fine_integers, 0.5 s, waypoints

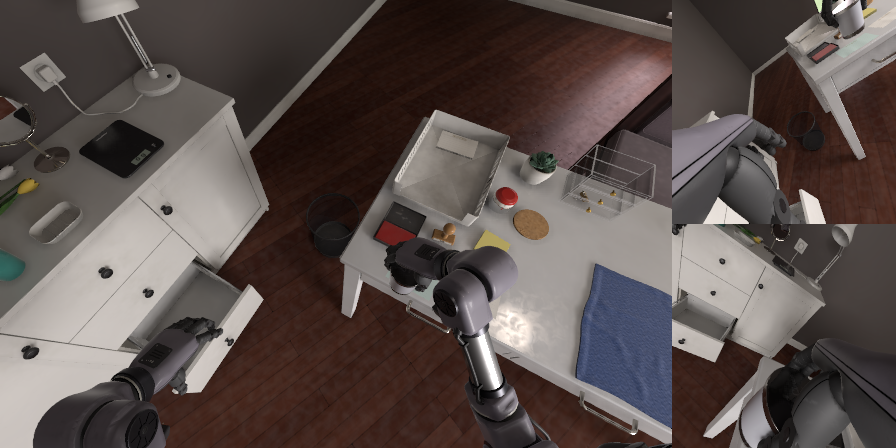R 372 -239 887, 0 0 -100, 91 42 0, 62, tips 15 6 124, 24 82 125, 5 84 125, -13 76 122, -34 77 110. L 355 224 888, 0 0 -100, -76 65 0, 96, tips 15 12 123, 26 -105 124, 5 -106 125, -16 -106 122, -40 -102 103. Base. Head -20 62. Camera 220 -20 1544, 44 -16 -88, -34 -94 0
37245,-23949,88688,-16839,-26502,25,6194,1514,582,12446,2364,8162,12535,500,8389,12546,-1341,7649,12185,-3440,7727,10952,35526,22448,88798,-13218,28476,-40,9600,1504,1205,12307,2592,-10548,12442,500,-10625,12529,-1612,-10635,12168,-3973,-10206,10316,0,0,0,-3474,10831

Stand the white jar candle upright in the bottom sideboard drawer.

37253,-24247,88841,-16851,-26513,18,4717,1614,3481,12146,2184,5974,12227,500,7124,12311,-1341,7549,12185,-3402,7720,10952,35512,22166,88740,-13218,28484,-24,9600,1500,1196,12309,2592,-10540,12445,500,-10617,12531,-1611,-10633,12168,-3972,-10201,10319,-1419,4637,746,-3501,10821
